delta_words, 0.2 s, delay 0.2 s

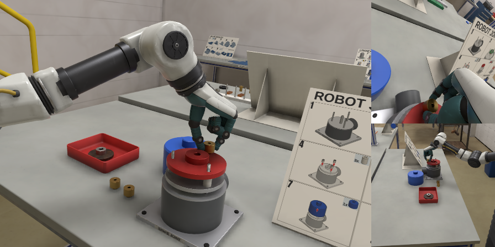R 66 238 557, 0 100 1, 94 -1 33, 8, tips 15 30 124, 15 63 125, 7 45 63, -10 43 56, -22 42 51. Base. Camera 387, 3 33 94, 100 -8 0

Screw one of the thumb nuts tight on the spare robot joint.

R right 0 cw 16 tipleft 1 close 8t504526490i505475489m500499501r500500500l501499500 B500500500
